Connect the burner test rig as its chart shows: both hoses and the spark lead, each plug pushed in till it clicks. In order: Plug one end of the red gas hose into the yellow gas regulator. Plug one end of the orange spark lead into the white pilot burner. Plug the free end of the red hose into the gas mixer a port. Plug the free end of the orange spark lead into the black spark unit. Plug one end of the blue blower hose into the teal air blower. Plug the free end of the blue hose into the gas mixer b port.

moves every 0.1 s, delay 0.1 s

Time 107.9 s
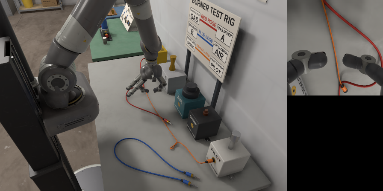C539 R507674474502600496401501485023t500476658i530625657m500522660r470625657e482522428

R492524534502488502500
R499526524502491502500
R503521516502495502500
R503511508
R501503502
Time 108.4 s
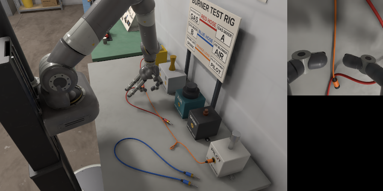C539 R506685487498600498404498471023t500476658i530625657m500522660r470625657e490533436

R500500500501500500500
hold
hold
R500510500499500503500
R499521500498500505500
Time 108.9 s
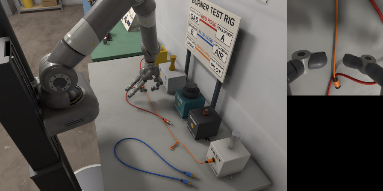C539 R506686487497600498404496471023t500476658i530625657m500522660r470625657e492535436

R500527500498500505500
R500526500499500504500
R499522500500500503500
R499516500
R500508500
